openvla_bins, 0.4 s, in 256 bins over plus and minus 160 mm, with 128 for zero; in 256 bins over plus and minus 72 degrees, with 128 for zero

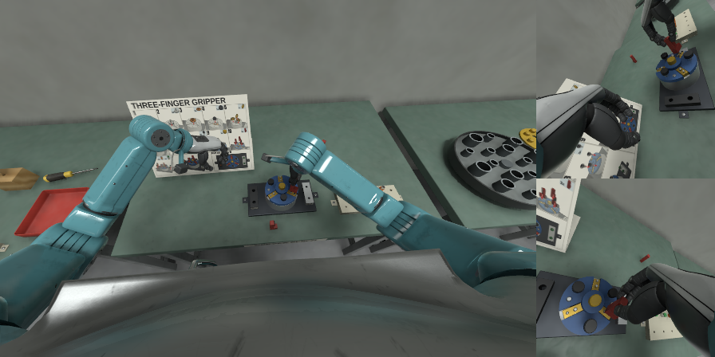R 88 4 594, -10 67 74, 41 -65 64, 10, tips 15 34 124, 24 59 126, 6 59 125. L -173 -50 596, 0 53 85, -71 59 -38, 30, tips 15 -24 124, 24 -70 125, 6 -69 125. Base. Camera 651, 0 -53 -85

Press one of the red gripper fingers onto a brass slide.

128 130 131 128 128 128 0 128 128 128 128 128 128 128 128 128 128 128 128 128 128 128 80 128 128 128 128 128 128 128 128 128 128 128 128
